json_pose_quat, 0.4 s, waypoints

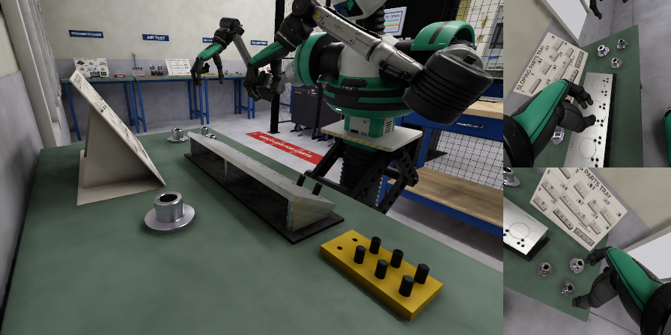R 392 -424 222, -2 1 -100, 100 -1 -2, 79, tips 15 -1 124, 24 91 126, 6 95 125, -10 40 67, -22 39 60. L 411 -56 212, 1 0 -100, -57 82 0, 20, tips 15 -30 125, 24 -64 125, 6 -64 125, -10 -41 66, -21 -39 59. Base. Camera 849 532 307, -52 -76 -38, -83 56 1
{"right": {"position": [0.392, -0.424, 0.222], "rotation": [0.011, -0.709, -0.705, 0.001], "gripper": 0.079, "thumb": [0.015, -0.001, 0.124], "index": [0.024, 0.091, 0.126], "middle": [0.006, 0.095, 0.125], "ring": [-0.010, 0.040, 0.067], "little": [-0.022, 0.039, 0.060]}, "left": {"position": [0.411, -0.056, 0.212], "rotation": [0.004, -0.299, 0.954, -0.001], "gripper": 0.020, "thumb": [0.015, -0.030, 0.125], "index": [0.024, -0.064, 0.125], "middle": [0.006, -0.064, 0.125], "ring": [-0.010, -0.041, 0.066], "little": [-0.021, -0.039, 0.059]}, "base": [0.000, 0.000, 0.000]}

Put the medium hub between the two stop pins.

{"right": {"position": [0.443, -0.439, 0.141], "rotation": [0.008, -0.704, -0.710, 0.003], "gripper": 0.062, "thumb": [0.015, 0.009, 0.124], "index": [0.024, 0.085, 0.125], "middle": [0.006, 0.087, 0.125], "little": [-0.021, 0.039, 0.060]}, "left": {"thumb": [0.015, -0.029, 0.125]}}
